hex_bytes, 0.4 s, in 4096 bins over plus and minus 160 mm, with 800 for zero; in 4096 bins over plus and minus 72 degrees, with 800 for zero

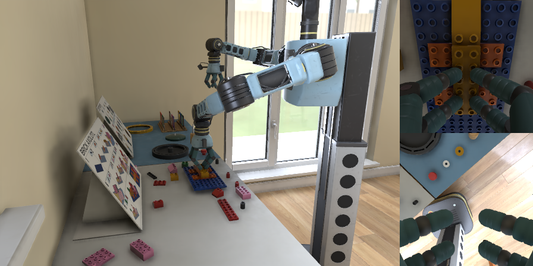R 72 194 1532, 0 100 0, 43 0 90, 22, tips 19 -19 109, 19 19 109, -19 20 109, -19 -20 109. L 4 454 1139, 0 100 0, 97 0 24, 8, tips 18 11 130, 19 -12 129, -19 -12 130, -19 11 129. Base. Camera 511, 0 27 96, 100 1 0

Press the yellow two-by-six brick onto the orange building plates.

7FF802800800800800CD68008008008008008008008008008008008007FD7FD78F800800800B1E7FE95284480068886080065D87180099B873800800800
